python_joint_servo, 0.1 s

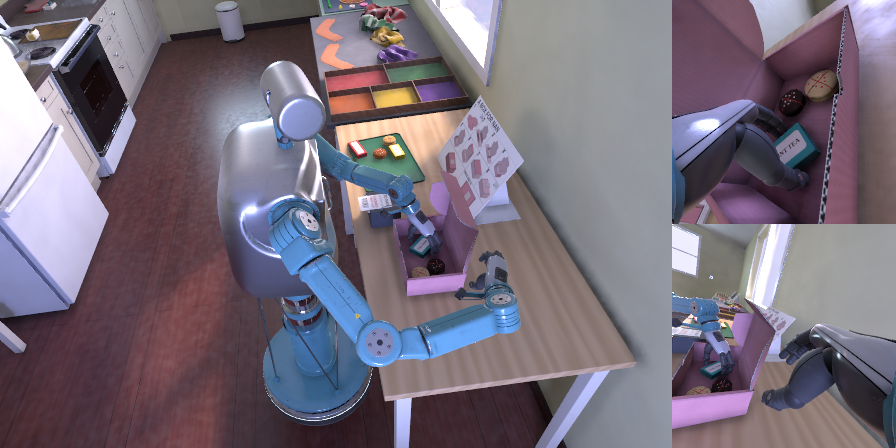R joints 48 54 -38 78 127 -66 -46, 507 -254 218, -12 61 -79, 61 67 42, 57, tips 15 11 124, 21 82 126, 4 83 125. L joints 30 22 -49 101 31 -64 4, 439 39 22, 0 0 -100, -67 74 0, 71, tips 15 -4 124, 21 -90 126, 4 -90 125. Torso joints 344. Base. Camera 133 -968 1166, 2 72 -70, 99 -11 -9
right.servo_j([0.832, 0.945, -0.664, 1.361, 2.211, -1.153, -0.808])
right.gripper.move(0.057)
right.move_thumb(0.015, 0.011, 0.124)
right.move_index(0.021, 0.082, 0.126)
right.move_middle(0.004, 0.083, 0.125)
left.servo_j([0.527, 0.378, -0.857, 1.771, 0.537, -1.113, 0.062])
left.gripper.move(0.071)
left.move_thumb(0.015, -0.004, 0.124)
left.move_index(0.021, -0.090, 0.126)
left.move_middle(0.004, -0.090, 0.125)
torso.move(0.344)
base.move(0.000, 0.000, 0.000)

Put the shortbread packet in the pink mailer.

right.move_index(0.021, 0.083, 0.126)
left.servo_j([0.528, 0.380, -0.856, 1.783, 0.537, -1.123, 0.068])
left.move_index(0.021, -0.089, 0.126)
